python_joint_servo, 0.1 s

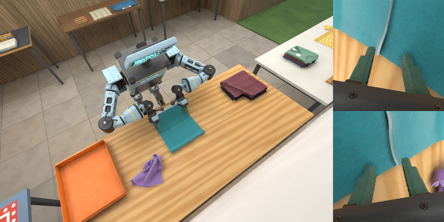R joints 107 39 -92 134 35 -93 4, 479 -130 837, 64 0 -77, 77 0 64, 40. L joints 106 38 -91 133 35 -94 4, 479 125 839, 64 0 -77, -77 0 -64, 41. Torso joints 344. Base. Camera 1020 -300 1874, -52 24 -82, 52 85 -8
right.servo_j([1.870, 0.683, -1.604, 2.334, 0.608, -1.618, 0.065])
right.gripper.move(0.040)
left.servo_j([1.854, 0.665, -1.583, 2.328, 0.608, -1.641, 0.064])
left.gripper.move(0.041)
torso.move(0.344)
base.move(0.000, 0.000, 0.000)

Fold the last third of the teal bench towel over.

right.servo_j([1.897, 0.686, -1.552, 2.355, 0.743, -1.649, 0.054])
right.gripper.move(0.043)
left.servo_j([1.883, 0.669, -1.524, 2.346, 0.754, -1.673, 0.050])
left.gripper.move(0.042)
